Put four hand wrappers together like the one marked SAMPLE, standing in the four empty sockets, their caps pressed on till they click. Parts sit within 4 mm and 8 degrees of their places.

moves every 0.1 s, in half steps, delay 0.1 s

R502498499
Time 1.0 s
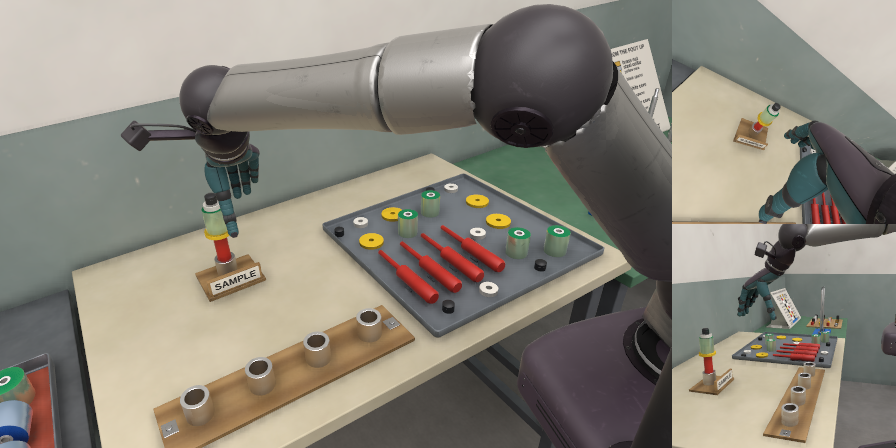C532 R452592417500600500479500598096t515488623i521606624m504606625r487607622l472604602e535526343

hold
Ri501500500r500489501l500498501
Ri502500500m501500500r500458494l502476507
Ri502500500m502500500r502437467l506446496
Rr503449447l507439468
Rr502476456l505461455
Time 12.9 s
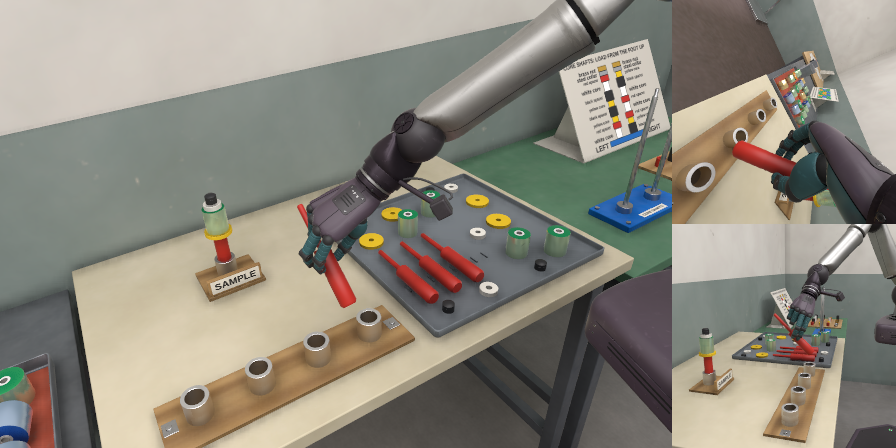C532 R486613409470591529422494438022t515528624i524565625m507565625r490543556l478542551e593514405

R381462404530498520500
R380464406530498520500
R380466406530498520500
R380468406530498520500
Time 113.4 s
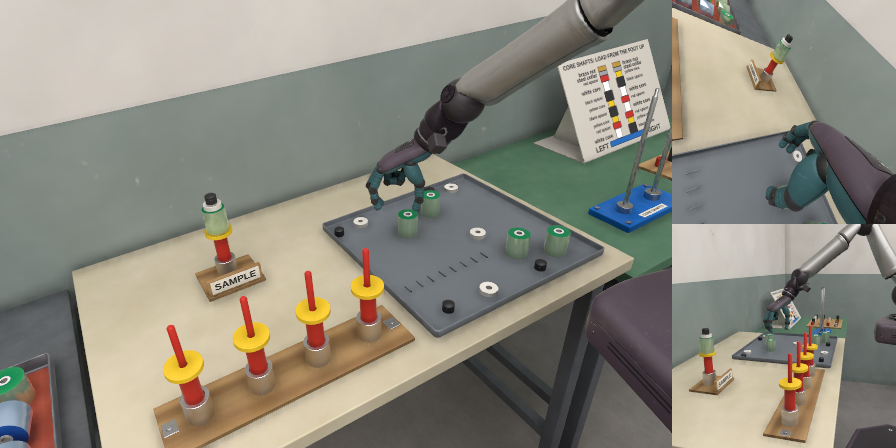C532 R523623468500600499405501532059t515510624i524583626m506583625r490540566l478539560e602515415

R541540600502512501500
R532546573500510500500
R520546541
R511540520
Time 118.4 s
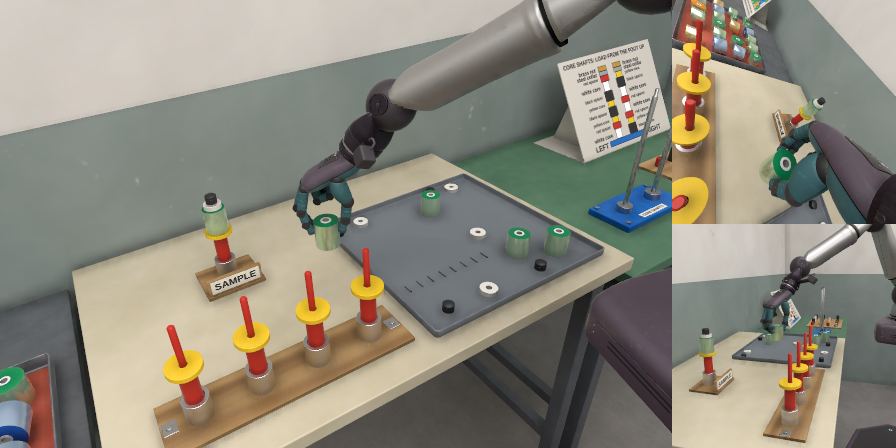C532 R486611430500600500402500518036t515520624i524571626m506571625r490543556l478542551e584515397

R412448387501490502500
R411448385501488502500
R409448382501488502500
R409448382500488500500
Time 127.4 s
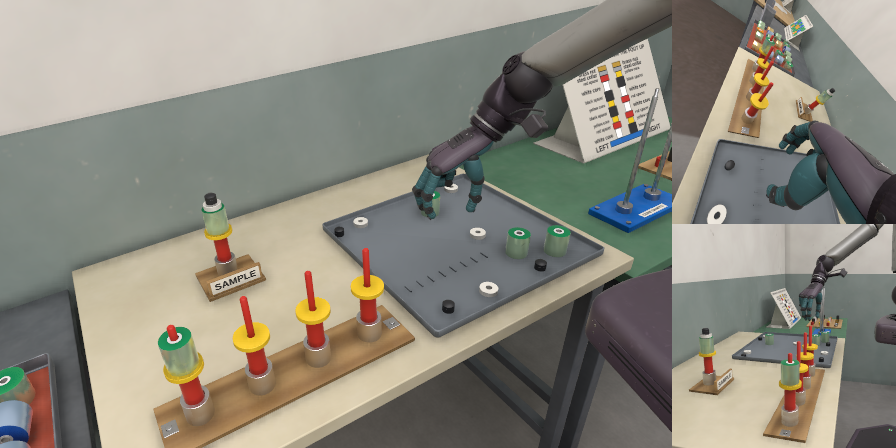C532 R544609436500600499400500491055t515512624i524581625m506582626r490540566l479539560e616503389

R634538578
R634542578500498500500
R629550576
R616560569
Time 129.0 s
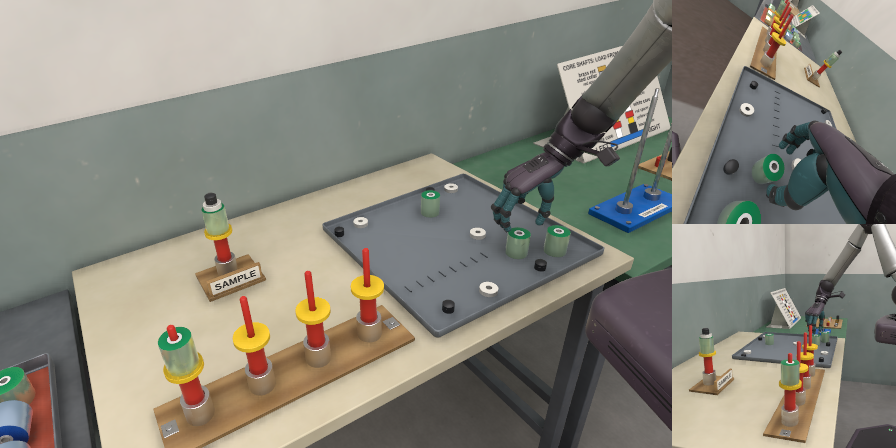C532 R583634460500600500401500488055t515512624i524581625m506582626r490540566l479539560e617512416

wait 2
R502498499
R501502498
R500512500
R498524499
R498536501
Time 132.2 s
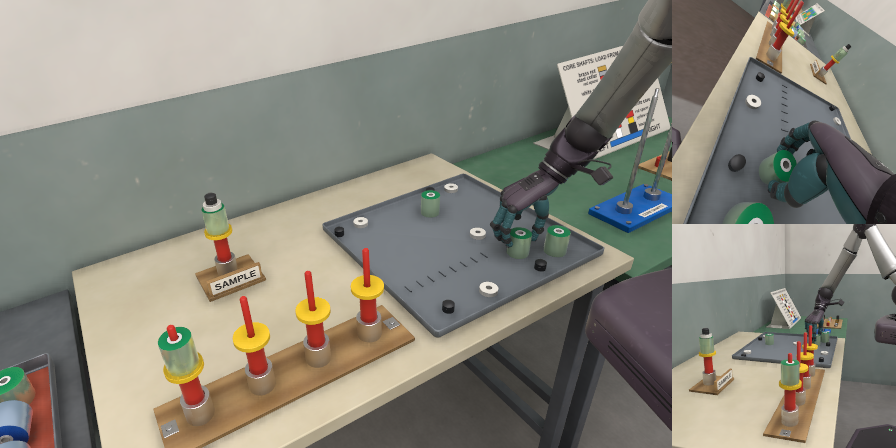C532 R583643460500600500401500486039t515518624i524572625m506573625r490540566l479539560e617517423

R480450482t501517497i499493499m499491498r500500497l501500497
R456434470t501517496i499492498m499490497r500500497l501501497
R433426457t501520495i499490498m499489496r500500497
R410420443t502522495i499490498m500488496r500500497l500500498
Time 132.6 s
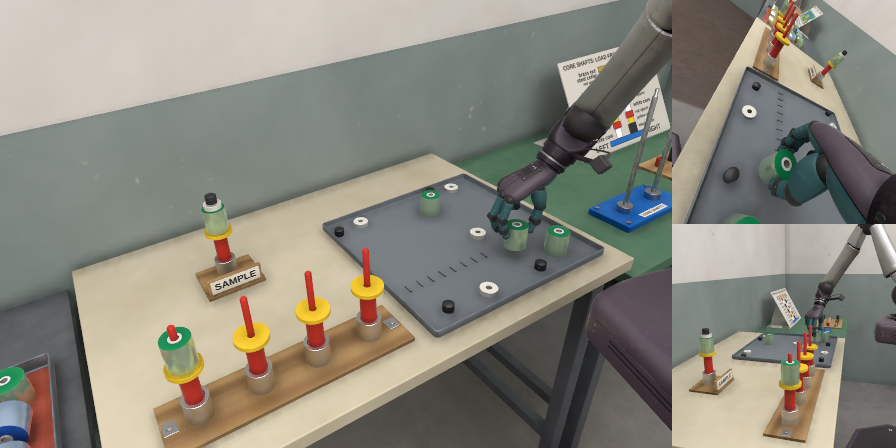C532 R579636458500600500401500486036t515521624i523572625m506572625r490540562l479540556e617513417

R395420435t502525493i499489497m500487495r500500497l500500498
R385422428m500487496l500500498
R380424424r500501497l500501498
R378424422l500501498
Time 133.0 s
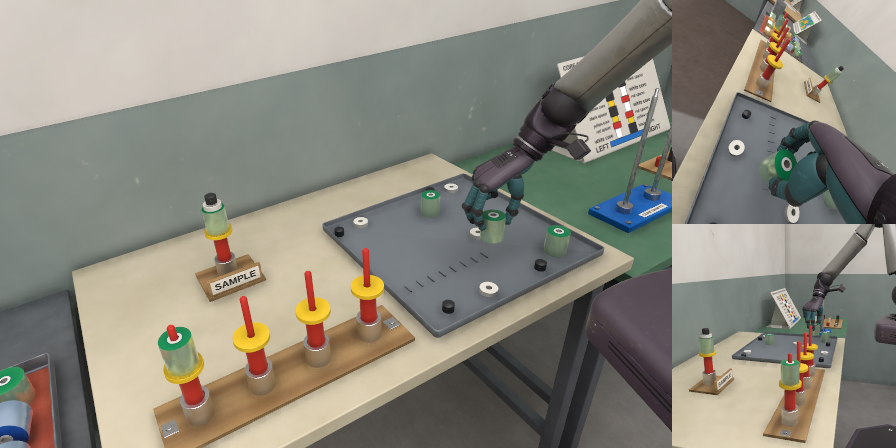C532 R563624448500600500401500486036t515521624i524571625m506572625r490540559l479540553e615507404

R380422422
R381422420499502502500r499501499l500501499
R383422419
R381422418
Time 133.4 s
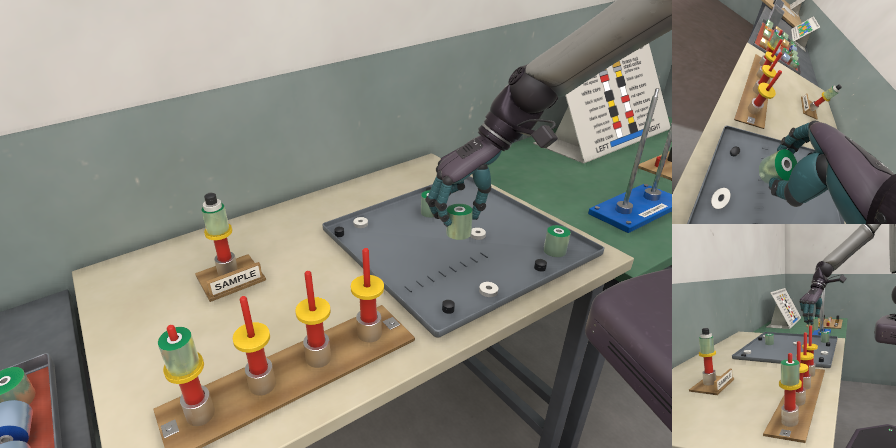C532 R544612436500600500401500486036t515521624i524572625m506572625r490542557l478541551e614504394

R381422418r500502499
R379426420
R378428422
R378430422e467504485
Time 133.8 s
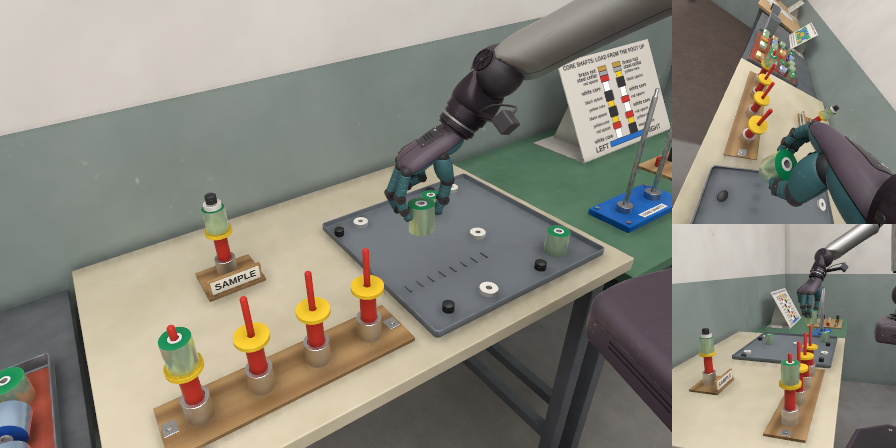C532 R525601424500600500401500487036t515521624i524571625m506572625r490543556l478542551e613503388

R374432421
R372436420
R370442420t501524494
R369450417
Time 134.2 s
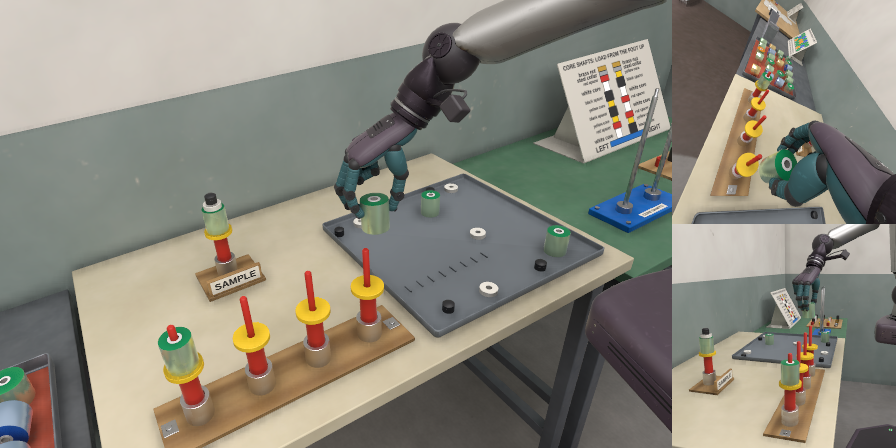C532 R505591412500600500401500487036t515521624i524571625m506572625r490543556l478542551e607504386

R368458415
R368468413499502502500
R368478413
R370490413
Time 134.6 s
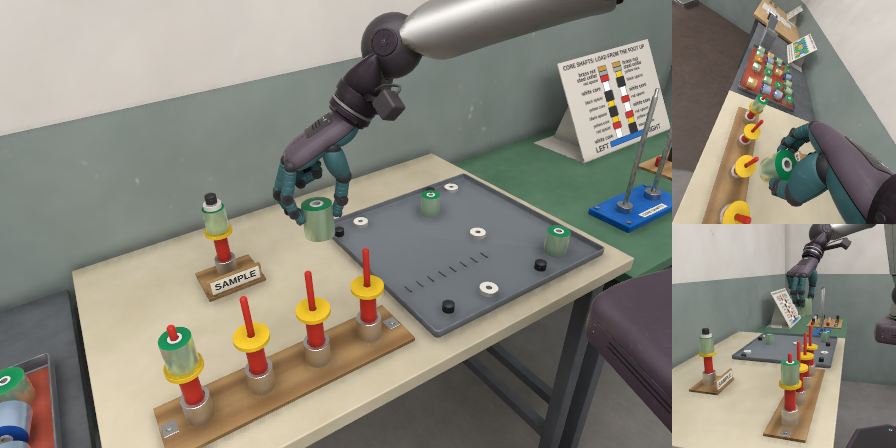C532 R484585399500600500401500487036t515521624i524571625m506572625r490543556l478542551e596507386

R375504417
R391518427
R412530441
R443538460
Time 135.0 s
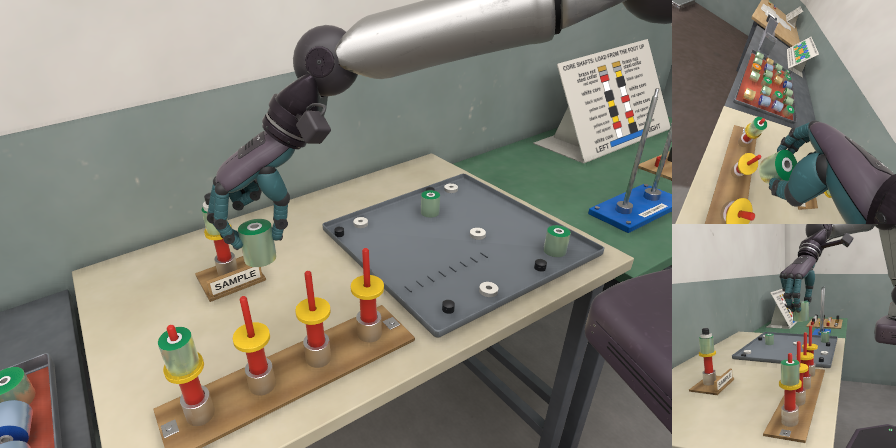C532 R465586387500600499401500487036t515521624i524571625m506572625r490543556l478542551e580515383

R469540477
R486534490e476516487
R497528497e484510490
Re489506493
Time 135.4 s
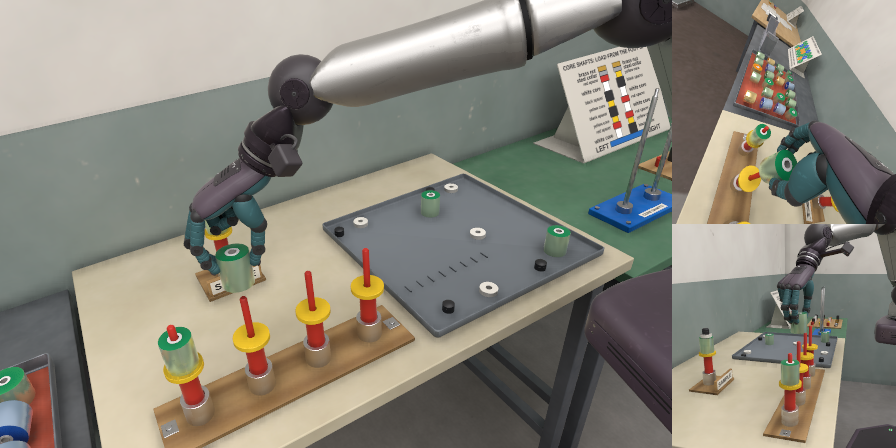C532 R459592383500600500401500488036t515521624i524571625m506572625r490543556l478542551e573519382

R502510499
hold
hold
R502502501
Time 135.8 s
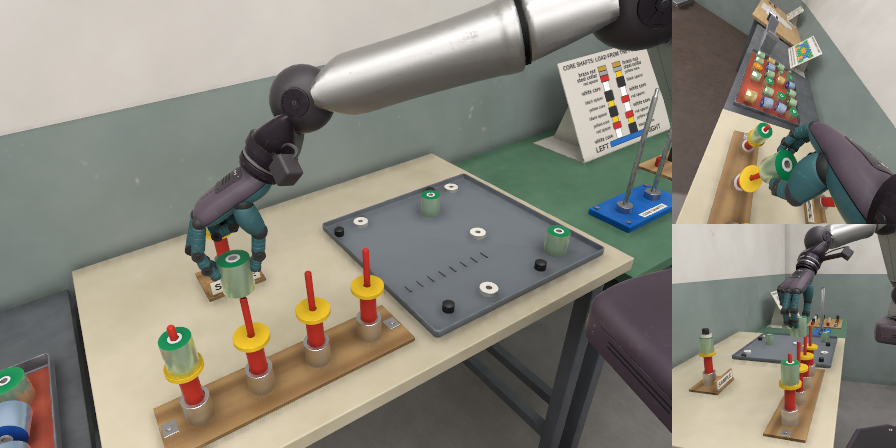C532 R459594383500600500401500487036t515521624i524571625m506572625r490543556l478542551e572520381

hold
hold
hold
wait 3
R504498499
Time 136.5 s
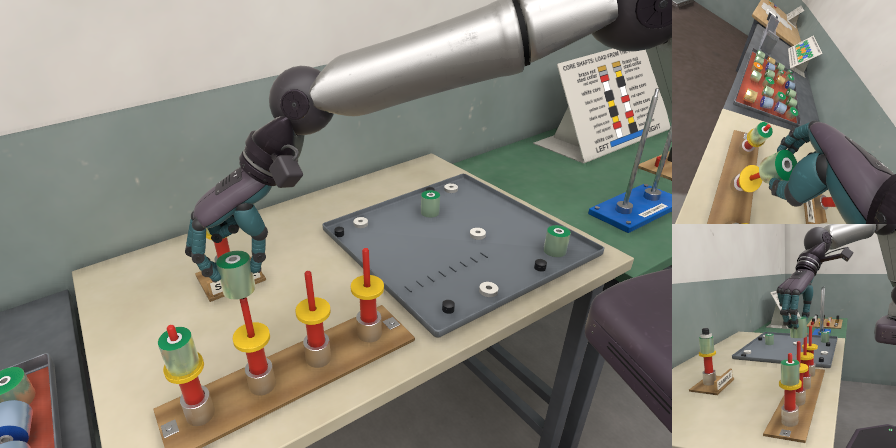C532 R459594383500600500401500487036t515521624i524571625m506572625r490543556l478542551e572520381

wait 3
R504500499504500499500
R504504499506500500500
R505508497508500500500
R505512497510500501500
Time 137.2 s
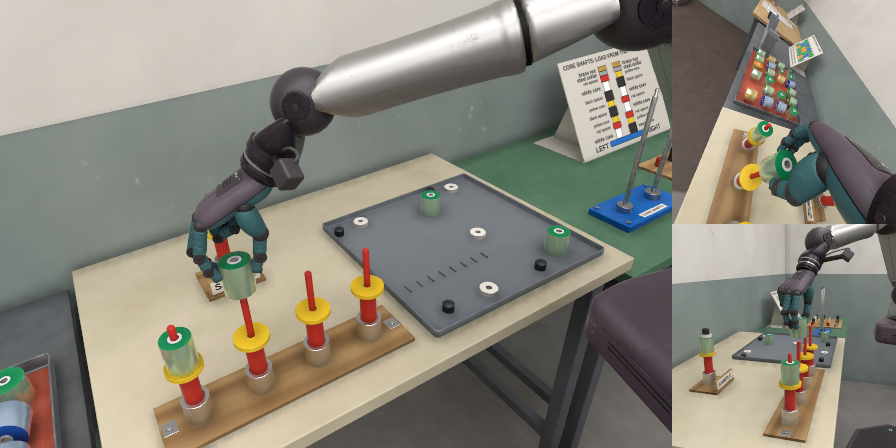C532 R460595383500600501401500487036t515521624i524571625m506572625r490543556l478542551e572520380

R505512497
R503512497
R502512499
R502510499
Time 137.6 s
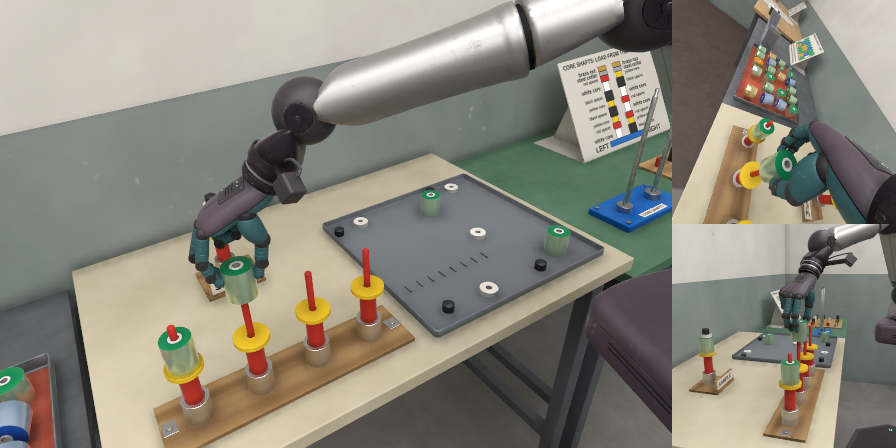C532 R460597383500600505401500487036t515521624i524571625m506572625r490543556l478542551e572520379

R502508499
R504506499
hold
hold
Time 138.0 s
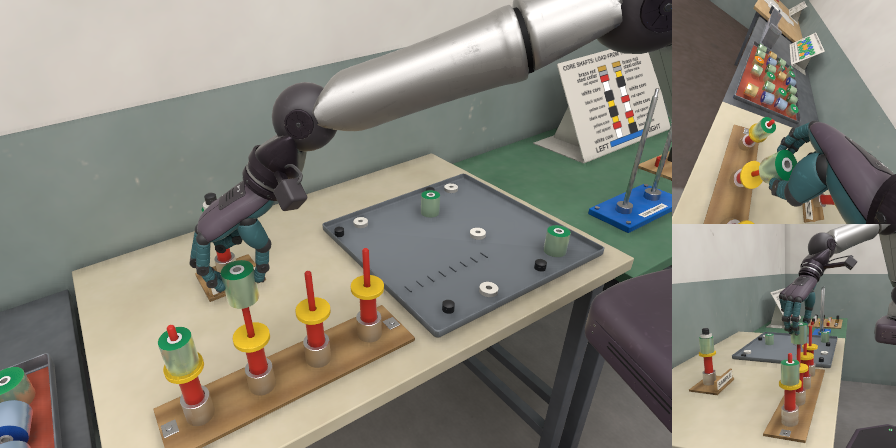C532 R460599383500600505401500487036t515521624i524571625m506572625r490543556l478542551e572520379

R502500501
hold
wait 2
R502516499
R504534501
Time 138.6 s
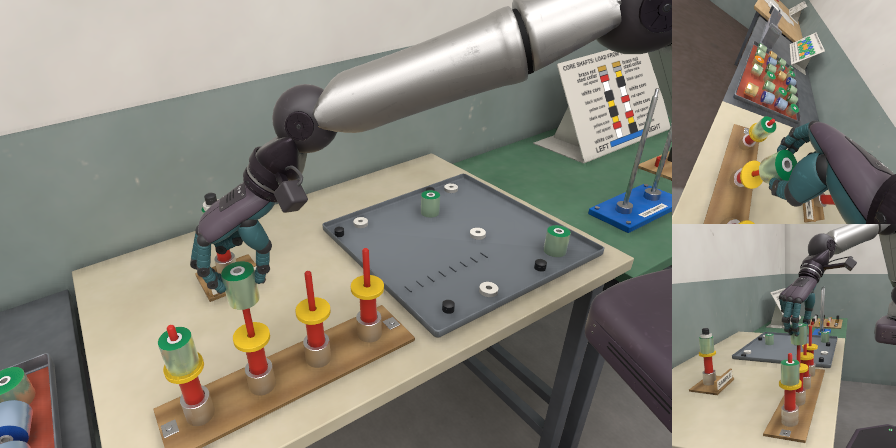C532 R460599383500600505401500487036t515521624i524571625m506572625r490543556l478542551e571520379

R504560501
R503572503
R502572501
R502562499
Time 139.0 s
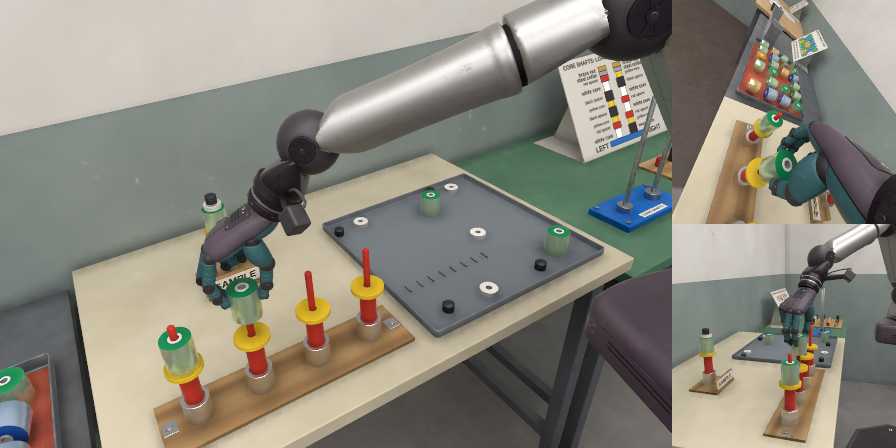C532 R460608383500600505401500487036t515521624i524571625m506572625r490543556l478542551e570522380

R501544496
R503528497
R502514499
Rt500524493m500486495
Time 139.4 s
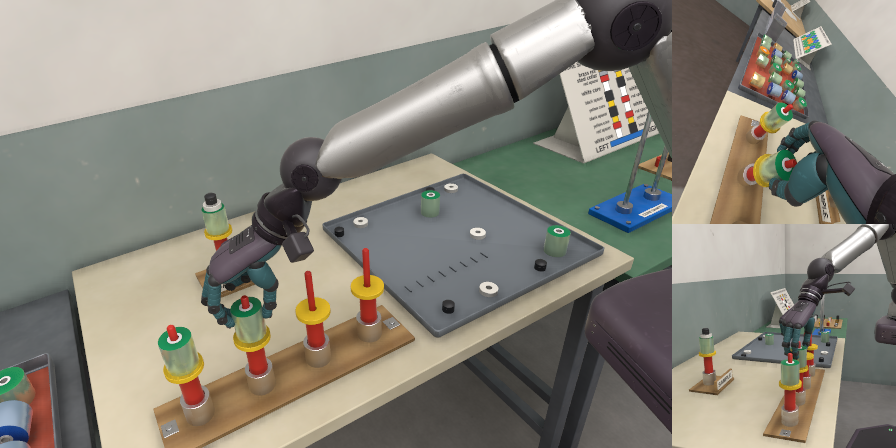C532 R460615383500600505401501487036t515521624i524571625m506572625r490543556l478542551e567524380

hold
hold
R502498499t501518496i499492499m500490497
R502498499500502500500t501506499i500498500m500496499
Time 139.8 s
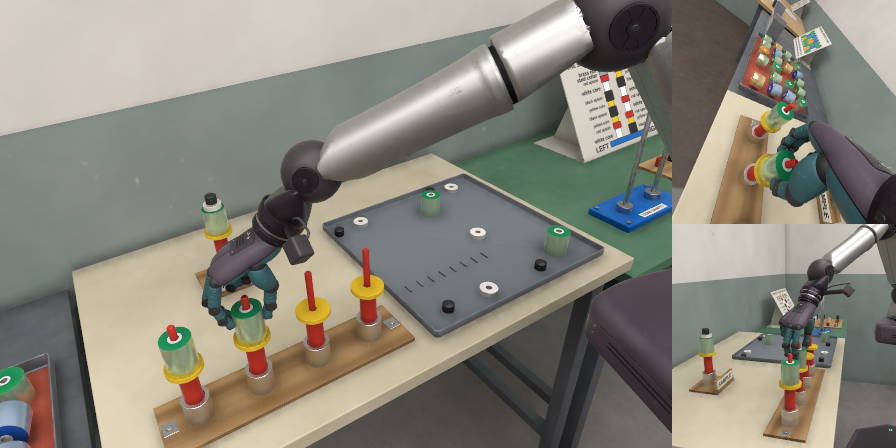C532 R460616383500600505401500487036t514521624i524571625m506572625r490543556l478542551e567524381

R502496499t500499500i500501500m500501500
R502494499t500497500i500503500m500503500
R502482499t500496500i500505500m500505500
R502468499t501492500i500510500m500509500r500498504l501498502
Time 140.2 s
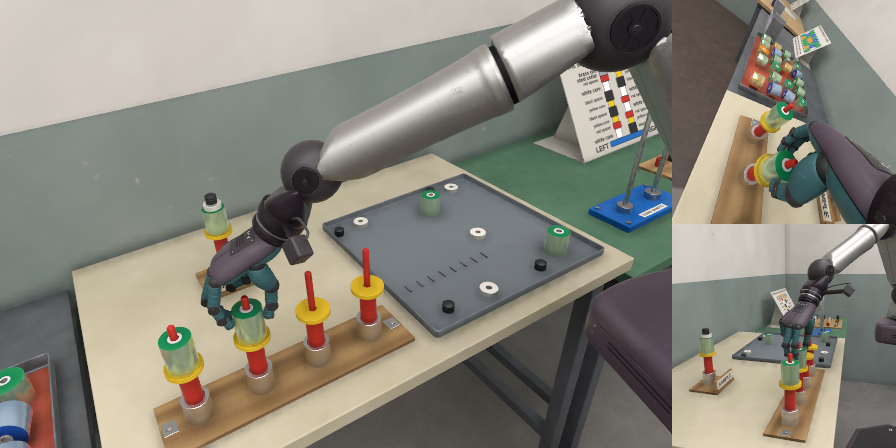C532 R460615383500600505401500488041t514518624i524573625m506575625r490543556l478542551e567524380

R504444501499504502500t501494500i500507500m500506500r500499503l501497503
R507422504499508502500r500498507l500499504
R516400517500512500500r500499504l500499503
R527386532500516500500
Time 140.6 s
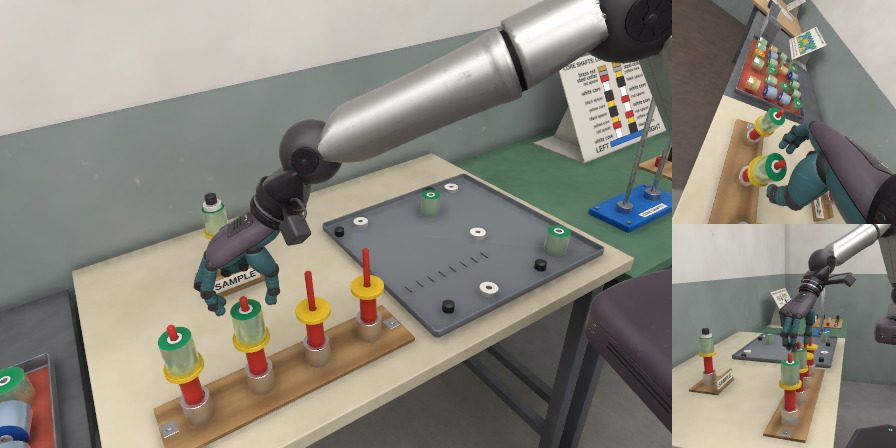C532 R460607383499600505400500490054t515512624i524581625m506581625r490541561l478540555e569522379

R544394559500518500500r500500502l500500502
R561414583498520499500t500501500r500500502l500500502
R576446603498520499500r500500502
R583476614498520499500r500500502l501500502
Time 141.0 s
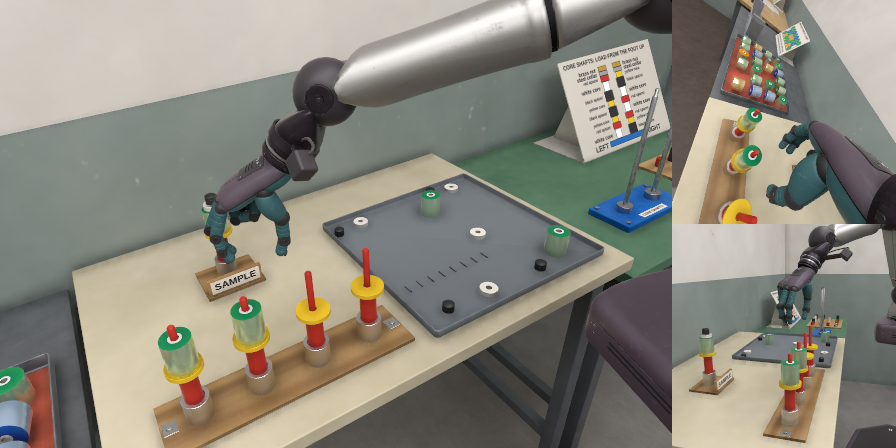C532 R467592392500600505400500500054t515512624i524581625m506581625r490541564l478539557e577516379

R587504617498520499500
R584522618498520499500r500499501l501500502
R586534620500520500500l500500501
R584536620500520500500
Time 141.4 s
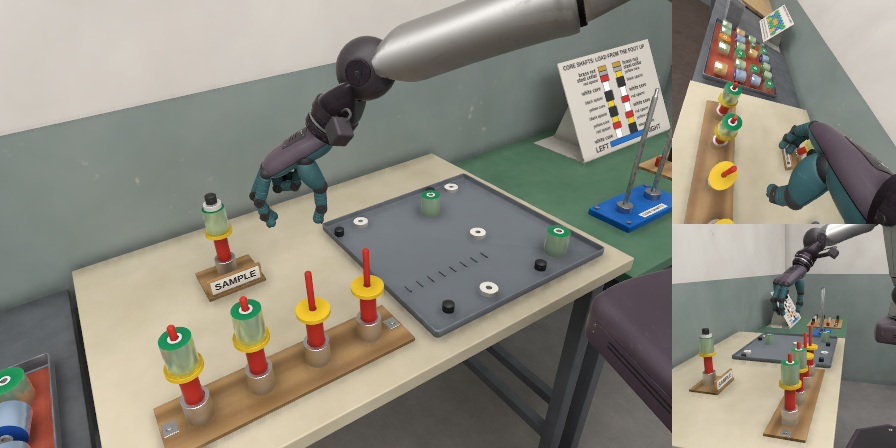C532 R479592410500600504401500511054t515512624i524581625m506581625r490540566l479539559e586511383

R586538620500520500500
R586538618498520499500e523496531
R586540620498520499500
R586540620500520500500
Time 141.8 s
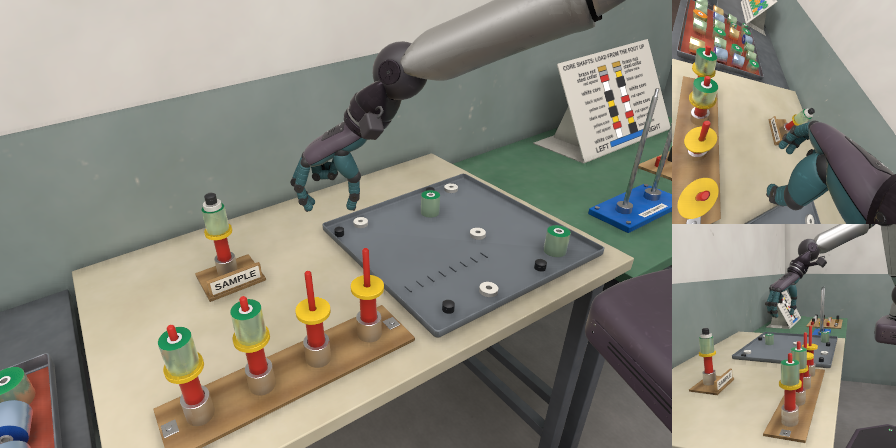C532 R492598429500600503402500521054t515512624i524581625m506581625r490540566l479539560e591509389

R586540620500520500500
R586542618500520500500
R588540619500520500500
R588538619500520500500
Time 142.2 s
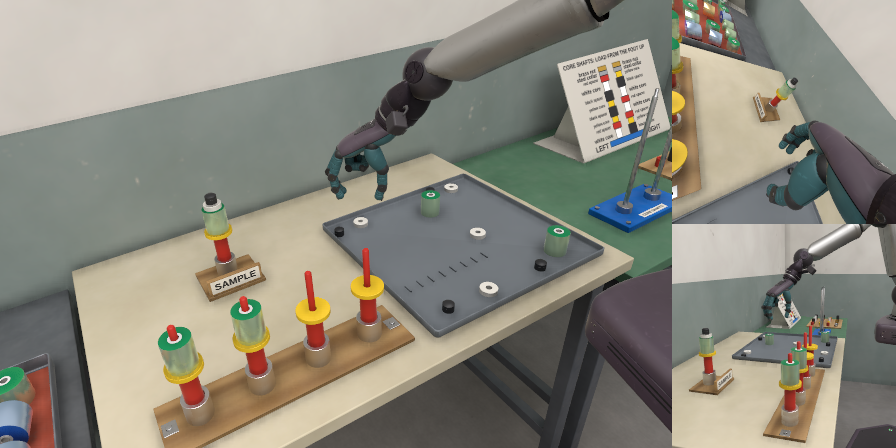C532 R505605448501600502405500532054t515512624i524581625m506581625r490540566l479539560e594510395

R588534621499520502500
R588534621499520502500
R589538617498520501500
R589542615498520499500
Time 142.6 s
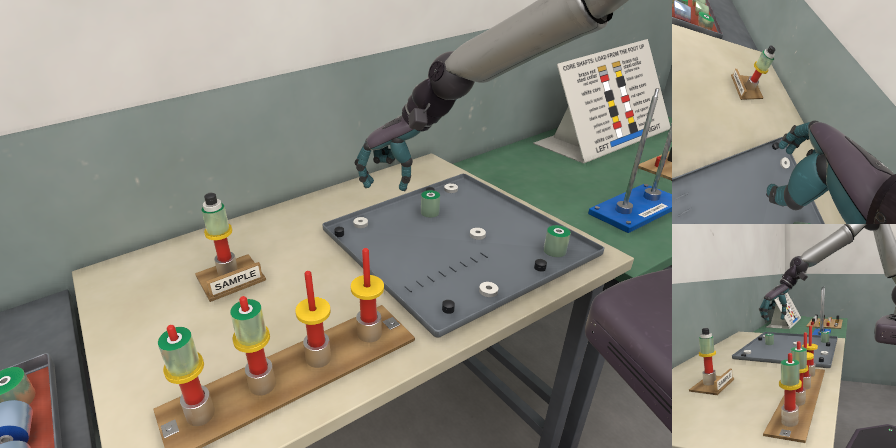C532 R518610467500600502409500542054t515512624i524581625m506581625r490540566l479539560e597511404

R588544613500520500500
R586546612500520500500
R586548612499520502500e513534566
R584548612499520502500e513538568
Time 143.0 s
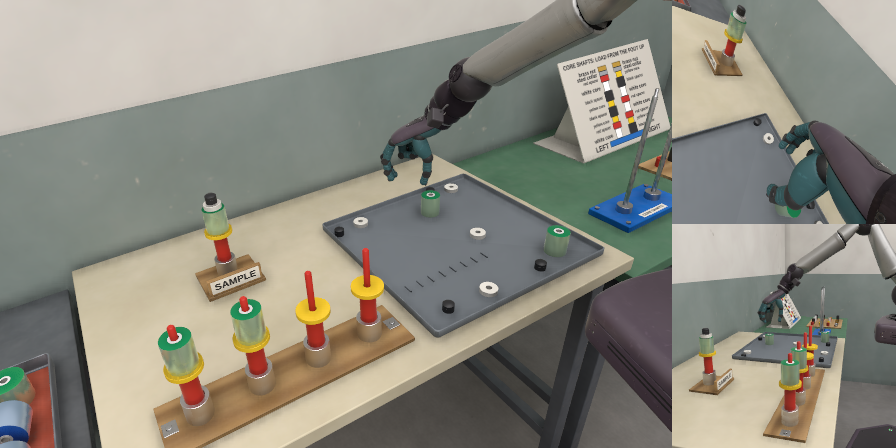C532 R531618485501600501414500551054t515512624i524581625m506581625r490540566l479539560e600515414

R578550604499518502500
R571550592500516500500
R554552568500512500500
R536552545500510500500
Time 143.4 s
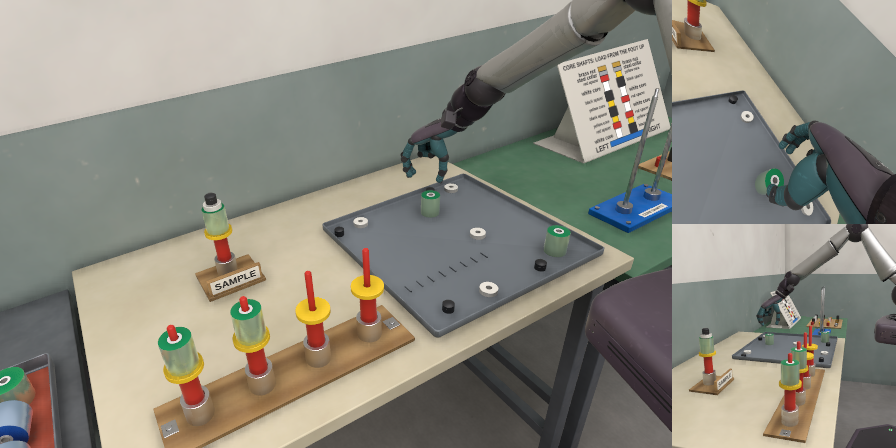C532 R542626501500600500419500559054t515512624i524581625m506581625r490540566l479539560e602521424

R518546524
R510538509
R504526501
R504518499
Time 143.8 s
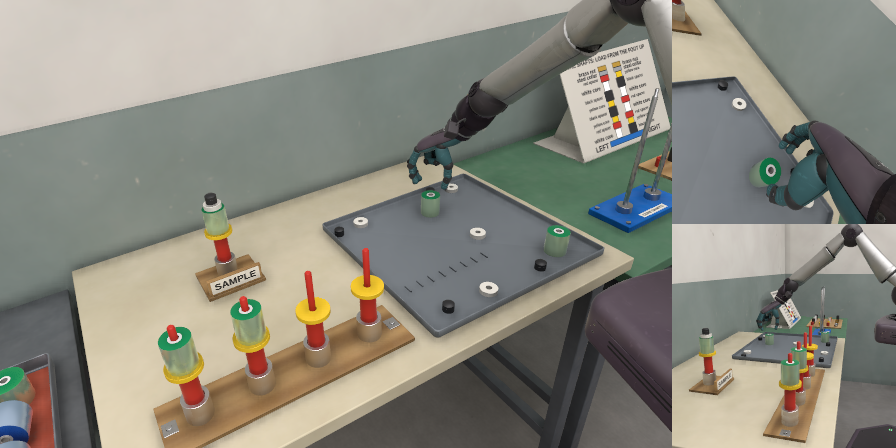C532 R545633505500600500421500562054t515512624i524581625m506581625r490540566l479539560e603526430

hold
hold
hold
hold
R502506499
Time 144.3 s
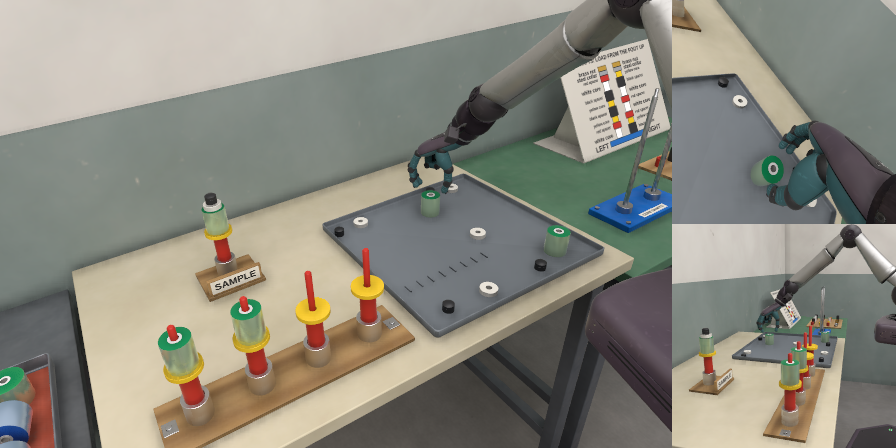C532 R545635505500600500421500562054t515512624i524581625m506581625r490540566l479539560e603527432

R502518499
R502532499
R502540499
R502540499
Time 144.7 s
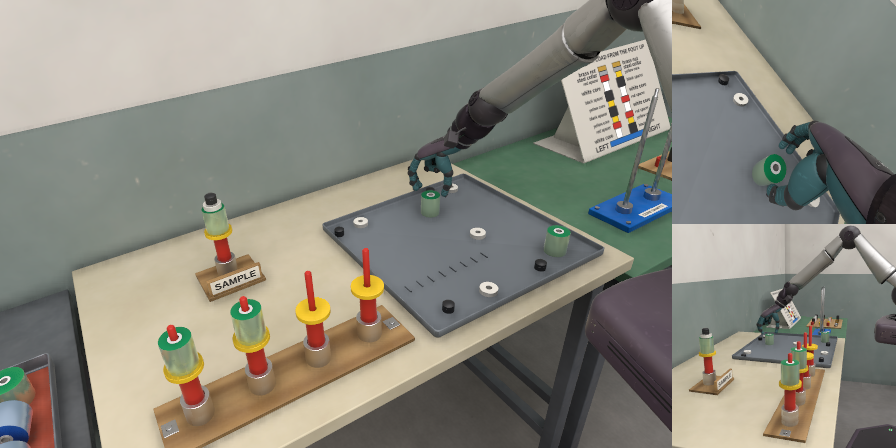C532 R545638505500600500421500562054t515512624i524581625m506581625r490540566l479539560e603528433

R502532499
R503524497
R504516499
hold
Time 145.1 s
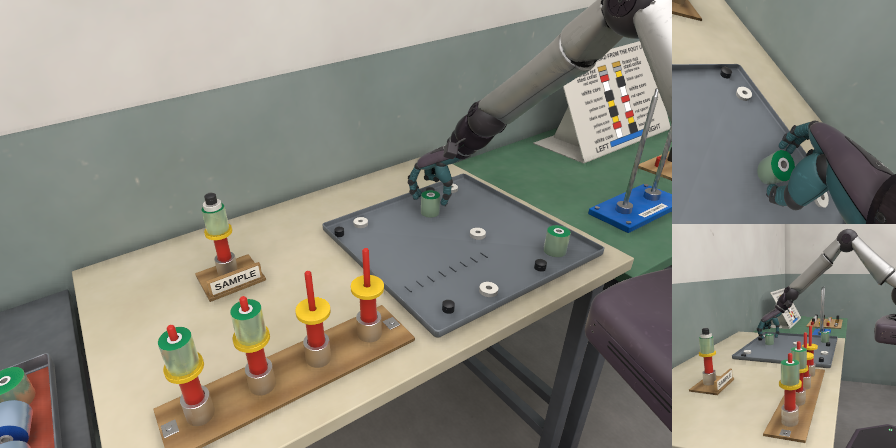C532 R545643505500600500421500562054t515512624i524581625m506581625r490540566l479539560e604531436

R502504499
hold
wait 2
R501498496t500505500i500495500m500495500
hold
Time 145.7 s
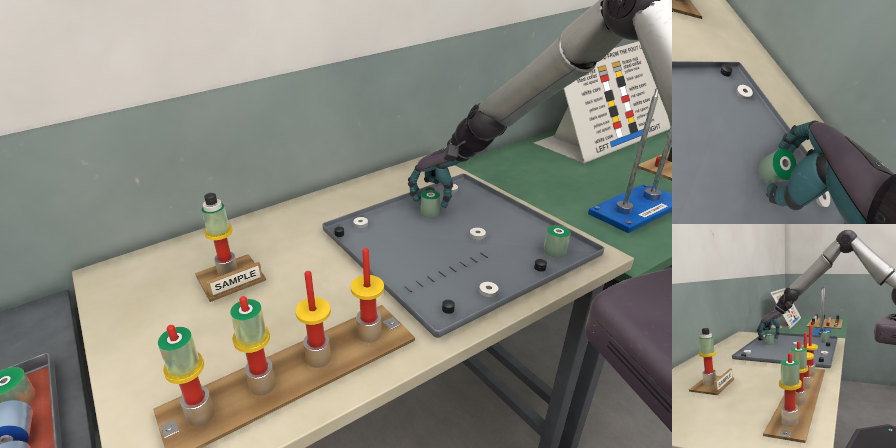C532 R546644505500600500421500562054t515512624i524581625m506581625r490540566l479539560e604532437

R501498496500498500500t500505500i500495500m500495500
R501498496t500504500i500496500m500495500
Rt500504500i500496500m500495500
R503498497500498500500t500504500i500496500m500495500
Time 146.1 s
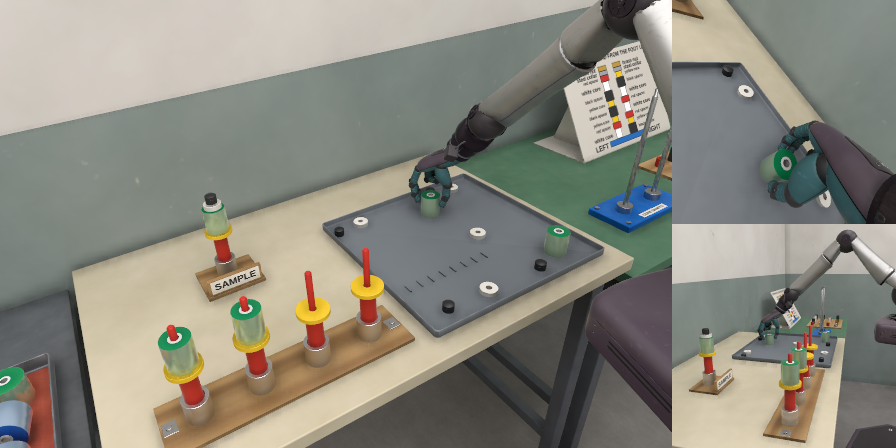C532 R545644505500600500421500561043t515518624i524575625m506575625r490540566l479539560e605532437

Rt500499500i500496500m500499500
R502496499t500504499i500499500m500497499
R502490499502498501500t501514497i499495499m500493497r500501498l500500498
R502480499t502524494i499492498m500489496r500500497l501500497
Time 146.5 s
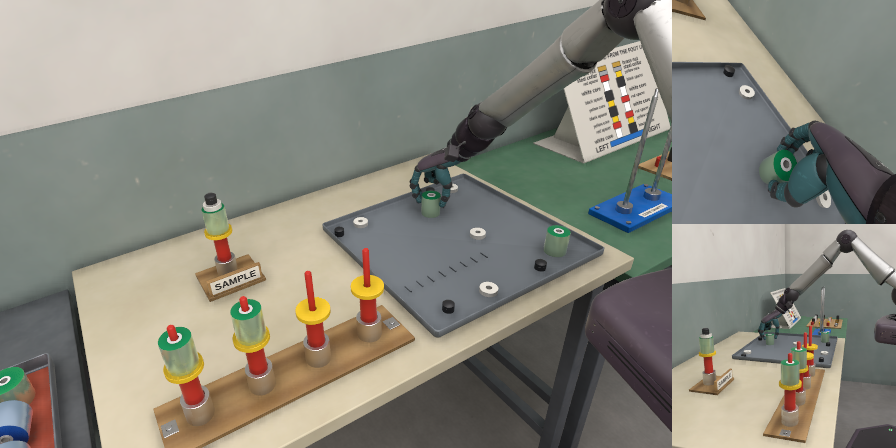C532 R545644505500600500420500561040t515518624i524572625m506573626r490540566l479539560e605531437

R498466491500496500500t501518496i499493498m500491497r500500497
R491454479500496500500t501518497i499492499r500500497l501501497
R477442454500492500500m499490498r500500497
R462436428500486500500t501520495i499491498m499489497r500500497l500500498
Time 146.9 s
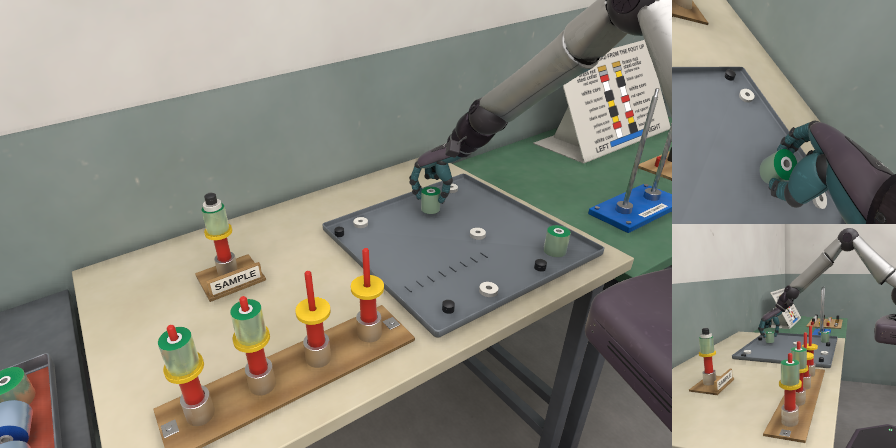C532 R545640504500600500419500559037t515520624i524572625m507572625r490540562l479539556e605529435

R447430405500482500500t502523494i499490497m499488496r500500497l500500498
R439430388500480500500t502525493i499488497m500487495l500500498
R431432380500478500500r500501497l500501498
R428434375500478500500m500487496l500501498
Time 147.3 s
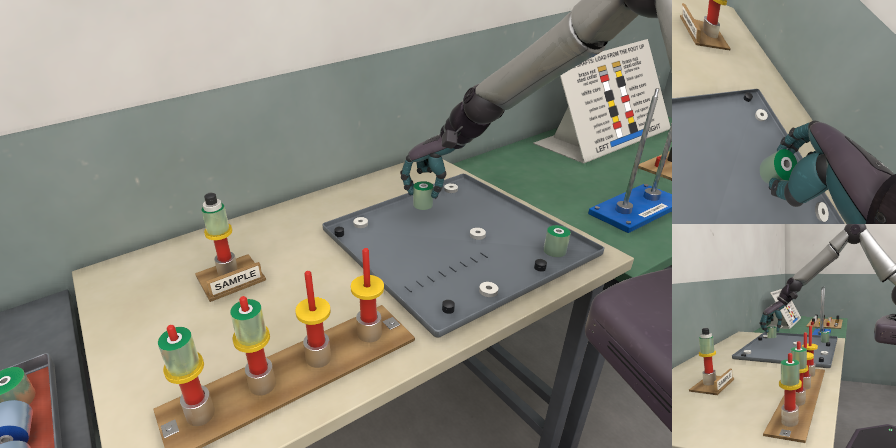C532 R538630491500600500415500553036t515521624i524571625m506572625r490540559l479540553e603521425

R427436373499478502500
R429438371498478499500r499501499l500501499e482462421
R429438371498478499500e484466421
R430438374500478500500e485470424
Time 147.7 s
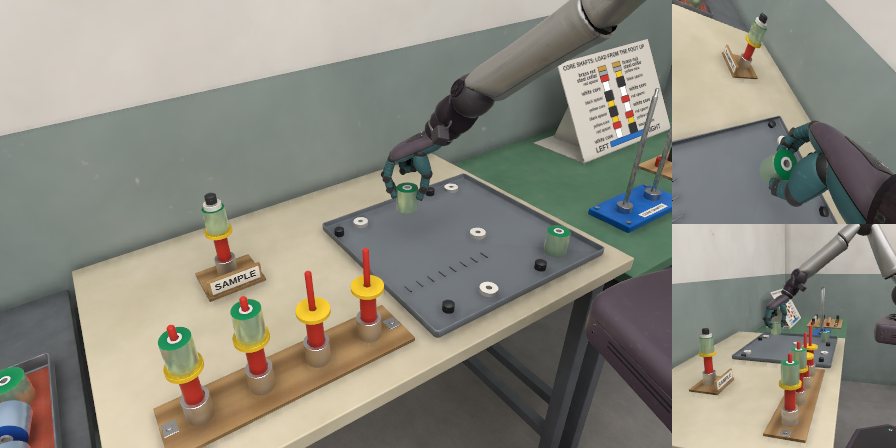C532 R526621472500600500409500542036t515521624i524571625m506572625r490541557l478541551e601514413

R430438374500478500500r500502499e491474427
R430436374499478502500e493476432
R430436374500478500500
R430438374500478500500
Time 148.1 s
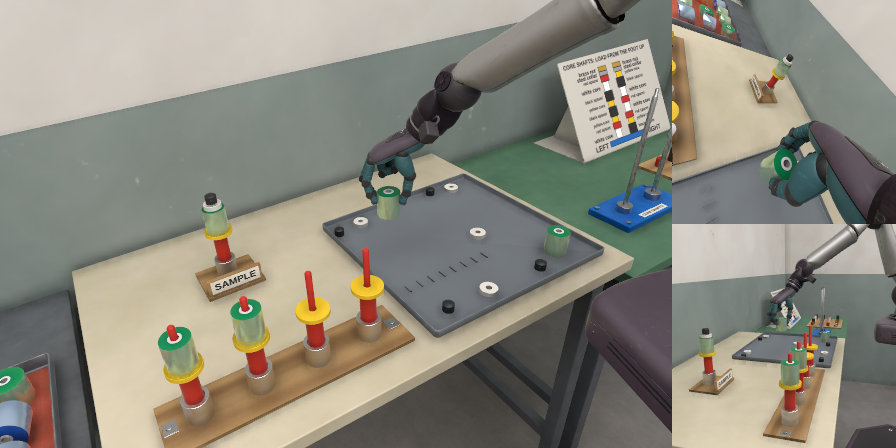C532 R515611453500600501405500531036t515521624i524571625m506572625r490543556l478542551e600510401

R428438375500476500500
R428436375498476499500
R428436375498478501500
R429436371499478502500
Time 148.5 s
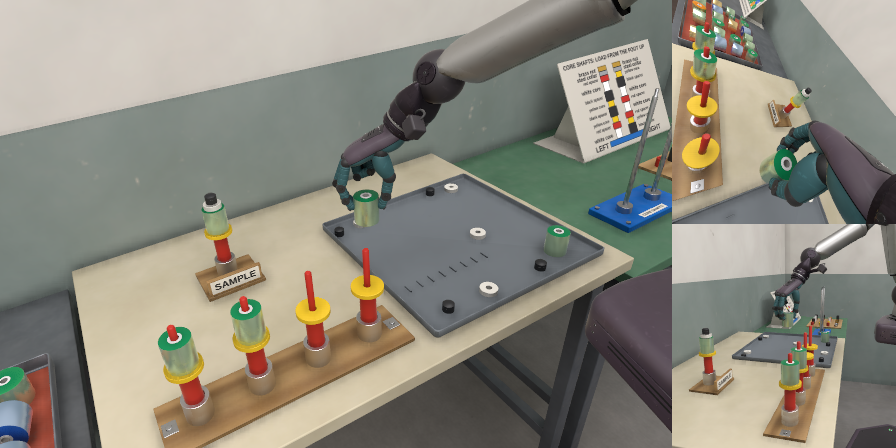C532 R504602434500600500402500519036t515521624i524571625m506572625r490543556l478542551e599507393

R427440371499478502500
R425444372500478500500
R429452377500480500500
R436462385500480500500
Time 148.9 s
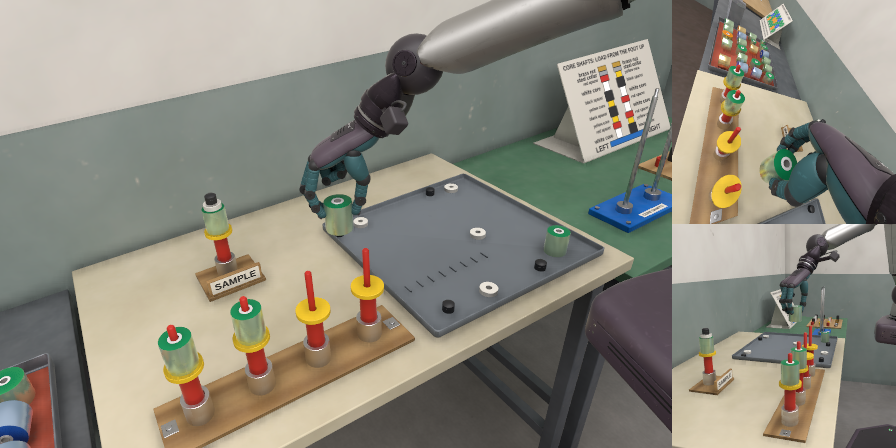C532 R492593414500600500400500508036t515521624i524571625m506572625r490543556l478542551e597507387

R451484406499484502500
R463506428499488502500
R477522454
R488524476
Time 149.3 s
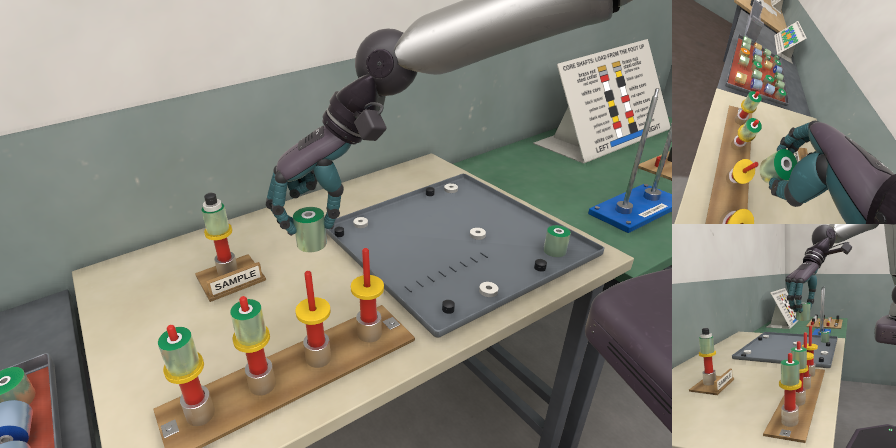C532 R483589398500600500400500498036t515521624i524571625m506572625r490543556l478542551e593508384

R497520489500498500500
R501516496
R502510499
hold
